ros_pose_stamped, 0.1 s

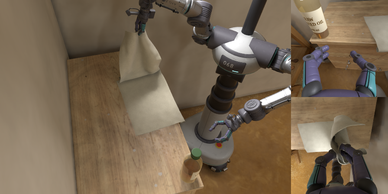R 312 -361 1174, 15 -17 -97, -65 -76 3, 0, tips 0 -5 96, 8 3 96, -8 3 97. L 458 63 960, 69 -53 -50, -66 -74 -13, 40, tips 0 27 96, 8 -25 97, -8 -26 97. Camera 1003 78 1790, -54 -32 -78, -51 86 0
right_pose: {position: {x: 0.3123, y: -0.3613, z: 1.1741}, orientation: {x: 0.933, y: -0.340, z: 0.102, w: 0.055}}
right_gripper: {position: 0.0000}
right_thumb: {thumb_x: 0.0000, thumb_y: -0.0048, thumb_z: 0.0963}
right_index: {index_x: 0.0076, index_y: 0.0027, index_z: 0.0961}
right_middle: {middle_x: -0.0076, middle_y: 0.0027, middle_z: 0.0971}
left_pose: {position: {x: 0.4578, y: 0.0631, z: 0.9603}, orientation: {x: 0.796, y: -0.341, z: 0.484, w: 0.123}}
left_gripper: {position: 0.0404}
left_thumb: {thumb_x: 0.0000, thumb_y: 0.0265, thumb_z: 0.0955}
left_index: {index_x: 0.0076, index_y: -0.0248, index_z: 0.0966}
left_middle: {middle_x: -0.0076, middle_y: -0.0256, middle_z: 0.0967}

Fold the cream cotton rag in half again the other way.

right_pose: {position: {x: 0.3379, y: -0.3293, z: 1.1516}, orientation: {x: 0.935, y: -0.342, z: 0.081, w: 0.033}}
right_thumb: {thumb_x: 0.0000, thumb_y: 0.0238, thumb_z: 0.0725}
right_index: {index_x: 0.0076, index_y: -0.0183, index_z: 0.0821}
right_middle: {middle_x: -0.0076, middle_y: -0.0203, middle_z: 0.0811}
left_pose: {position: {x: 0.4579, y: 0.0632, z: 0.9603}, orientation: {x: 0.796, y: -0.341, z: 0.484, w: 0.123}}
left_gripper: {position: 0.0407}
left_thumb: {thumb_x: 0.0000, thumb_y: 0.0267, thumb_z: 0.0959}
left_middle: {middle_x: -0.0076, middle_y: -0.0249, middle_z: 0.0968}
